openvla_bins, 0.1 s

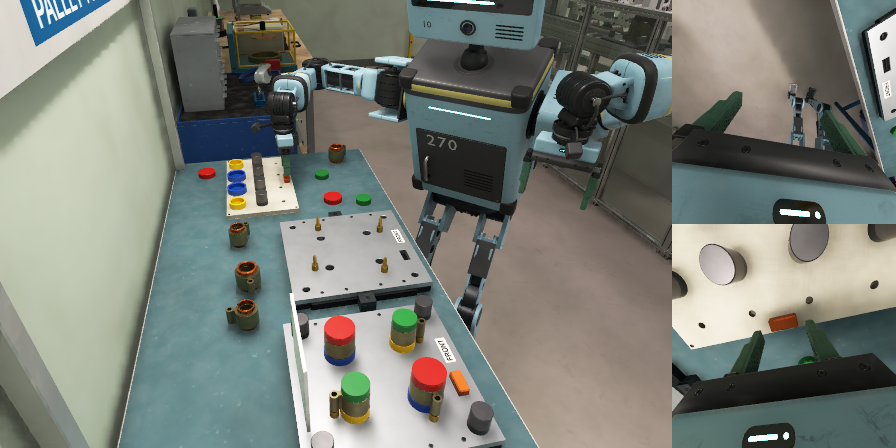R -162 -185 1457, 0 84 55, -19 -54 82, 58. L 448 -61 931, 0 84 55, -83 -30 46, 110. Base. Camera 1589, 0 -84 -55

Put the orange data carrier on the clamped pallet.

128 135 132 128 128 128 135 128 128 128 128 128 128 255 128 128 128
